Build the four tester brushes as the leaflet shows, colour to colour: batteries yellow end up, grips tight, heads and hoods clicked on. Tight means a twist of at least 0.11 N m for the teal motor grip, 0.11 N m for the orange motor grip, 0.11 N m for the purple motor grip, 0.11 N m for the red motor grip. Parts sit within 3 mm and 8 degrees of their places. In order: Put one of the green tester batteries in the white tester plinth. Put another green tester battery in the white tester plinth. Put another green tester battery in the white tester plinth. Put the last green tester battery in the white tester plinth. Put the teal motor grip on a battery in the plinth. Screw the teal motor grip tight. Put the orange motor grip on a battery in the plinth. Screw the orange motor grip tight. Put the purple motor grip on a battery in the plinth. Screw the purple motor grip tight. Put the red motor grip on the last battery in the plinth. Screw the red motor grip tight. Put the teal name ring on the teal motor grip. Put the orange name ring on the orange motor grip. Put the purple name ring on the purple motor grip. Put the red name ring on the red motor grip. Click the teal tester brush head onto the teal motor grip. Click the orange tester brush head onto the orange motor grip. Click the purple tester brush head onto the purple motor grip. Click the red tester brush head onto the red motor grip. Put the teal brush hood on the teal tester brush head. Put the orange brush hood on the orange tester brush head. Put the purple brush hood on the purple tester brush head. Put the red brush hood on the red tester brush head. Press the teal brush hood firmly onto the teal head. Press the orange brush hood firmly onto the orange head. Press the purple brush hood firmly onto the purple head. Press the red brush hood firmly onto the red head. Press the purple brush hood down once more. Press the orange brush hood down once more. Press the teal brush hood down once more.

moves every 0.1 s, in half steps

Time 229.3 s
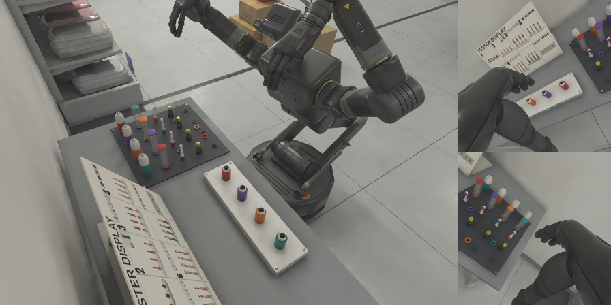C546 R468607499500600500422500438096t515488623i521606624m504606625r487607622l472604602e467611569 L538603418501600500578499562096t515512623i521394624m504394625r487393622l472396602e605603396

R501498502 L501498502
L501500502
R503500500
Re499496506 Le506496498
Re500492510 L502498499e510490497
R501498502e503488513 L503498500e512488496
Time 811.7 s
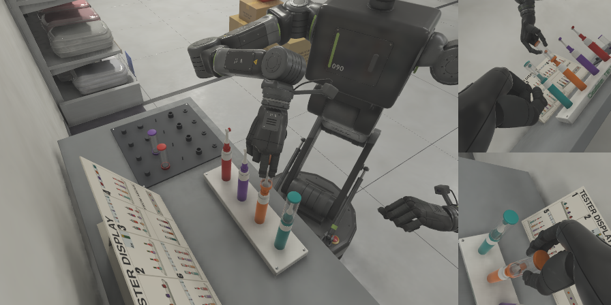C546 R524625356499600499470498405022t514527624i523563625m506564626r490543556l478542551e486602440 L596657340422561489562577485000t535435602i521458564m506460564r490462559l478463555e707603365

R500516503
R500514503e498502504
R498510501
R498504501
hold
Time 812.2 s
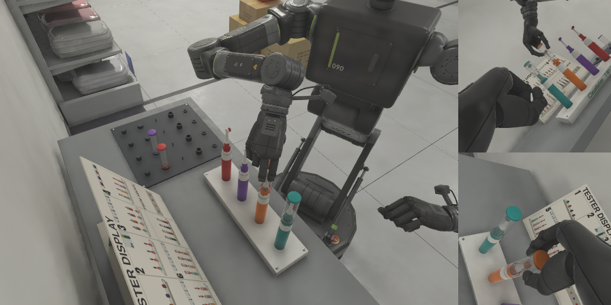C546 R524628356499600498470498405022t514527624i523563625m506564626r490543556l478542551e486603441 L596657340422561489562577484000t535435602i521458564m506460564r490462559l478463555e707603365

R500500503t503518495m500491496
hold
hold
R497500500t501514497i499493498m500494498l500500499
Rt501513497i499494498
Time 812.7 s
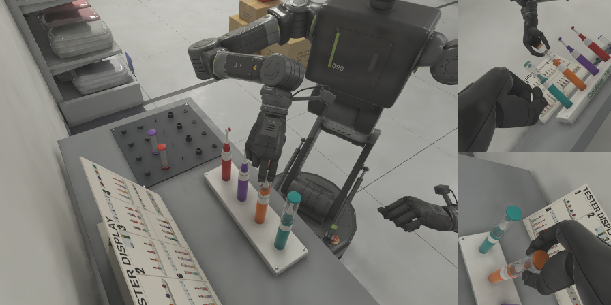C546 R524628355499600498470498405022t515526624i524563625m506563626r490543556l478542551e486603441 L596657340422561489562577485000t535435602i521458564m506460564r490462559l478463555e707603365

R497502500
R498502501
hold
hold
R498498501
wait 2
R498498504
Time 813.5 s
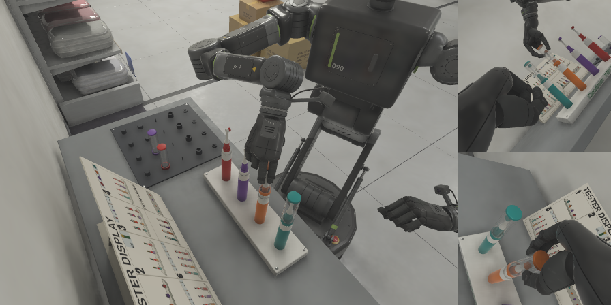C546 R524629355499600499470498405022t515526624i524564625m506563626r490544556l478542550e486604441 L596657340422561489562577485000t535435602i521458564m506460564r490462559l478463555e707603365

R497498505
hold
hold
hold
R500502503
R500504503
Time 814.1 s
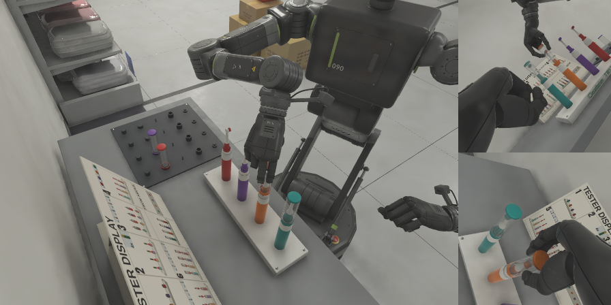C546 R524629355499600499470498405022t515526624i524564625m506563626r490544556l478542550e486604441 L596657340422561489562577485000t535435602i521458564m506460564r490462559l478463555e707603365

R500504503
R497504503t500514497
hold
R498502501
hold
